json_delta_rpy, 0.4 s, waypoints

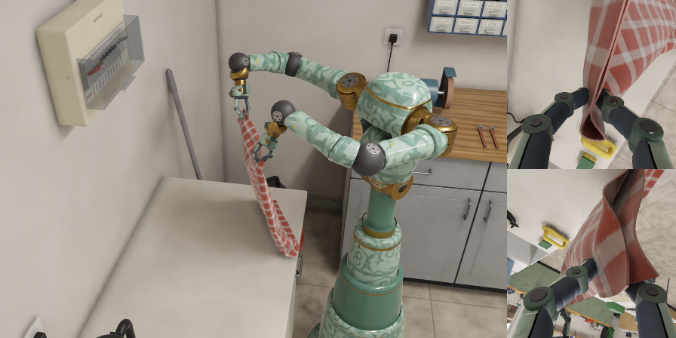R 348 -336 1303, 28 50 -82, -95 4 -29, 0, tips 0 0 96, 0 9 99. L 447 -102 1303, 25 -27 -93, -82 44 -35, 0, tips 0 6 99, 0 -5 98. Camera 1179 923 2169, -46 -67 -58, -82 57 -1

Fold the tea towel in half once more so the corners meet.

{"right": {"position": {"x": 77.0, "y": -31.8, "z": -86.1}, "rotation": {"roll": -2.6, "pitch": -6.4, "yaw": -0.1}, "thumb": {"thumb_x": 0.0, "thumb_y": 18.8, "thumb_z": -12.7}, "index": {"index_x": 0.0, "index_y": -33.7, "index_z": -23.2}}, "left": {"position": {"x": 77.4, "y": -31.7, "z": -86.5}, "rotation": {"roll": -7.4, "pitch": -17.2, "yaw": 1.1}, "thumb": {"thumb_x": 0.0, "thumb_y": -26.1, "thumb_z": -17.0}, "index": {"index_x": 0.0, "index_y": 30.3, "index_z": -22.3}}}
